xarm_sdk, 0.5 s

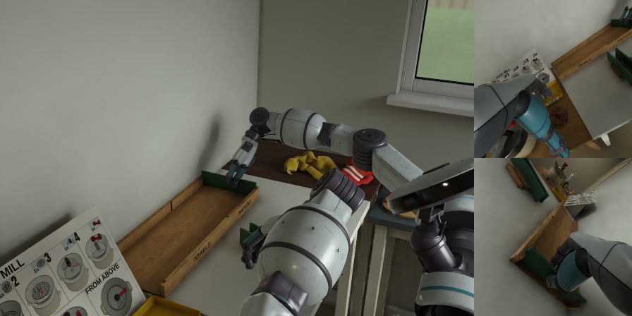R 917 -531 899, 33 4 -94, -2 100 4, 13, tips 21 41 153, 29 74 154, 6 75 154. L 471 164 1089, -1 0 -100, -100 0 1, 119, tips 21 14 152, 30 -130 154, 6 -130 154. Base. Camera 141 1116 1803, 39 -83 -41, -90 -43 1
right.set_servo_cartesian([917.0, -531.5, 898.6, 177.5, 19.4, -179.7])
right.set_gripper_position(95)
right.move_thumb(20.7, 41.1, 153.0)
right.move_index(29.0, 74.5, 154.3)
right.move_middle(5.9, 74.9, 154.3)
left.set_servo_cartesian([470.8, 163.6, 1089.0, 179.7, -0.1, -90.0])
left.set_gripper_position(850)
left.move_thumb(21.4, 13.5, 151.9)
left.move_index(29.9, -129.6, 153.6)
left.move_middle(5.8, -130.1, 154.5)
base.move(0.0, 0.0, 0.0)

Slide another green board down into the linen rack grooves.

right.set_servo_cartesian([914.4, -528.7, 932.5, 177.5, 19.4, -179.7])
right.set_gripper_position(122)
right.move_thumb(21.2, 38.8, 152.9)
right.move_index(30.0, 76.5, 154.3)
right.move_middle(5.9, 76.4, 154.3)
left.set_servo_cartesian([471.0, 163.6, 1088.9, 179.7, -0.1, -90.0])
